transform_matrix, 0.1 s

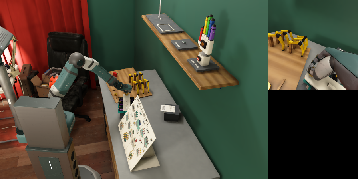R 481 -432 116, 37 9 -92, 25 -97 1, 0, tips 22 40 121, 19 55 122, 7 43 67. Base. Camera -1069 -618 1258, 81 6 -58, 8 -100 0
matrix: 0.894 0.247 0.374 0.481 0.232 -0.969 0.085 -0.432 0.384 0.011 -0.923 0.116; gripper: 0.000; thumb: 0.022 0.040 0.121; index: 0.019 0.055 0.122; middle: 0.007 0.043 0.067
base: 0.000 0.000 0.000

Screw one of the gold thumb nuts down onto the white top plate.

matrix: 0.898 0.248 0.364 0.472 0.230 -0.969 0.093 -0.433 0.375 0.001 -0.927 0.110; gripper: 0.028; thumb: 0.013 0.016 0.125; index: 0.016 0.078 0.126; middle: 0.006 0.044 0.073
base: -0.001 0.000 -0.003
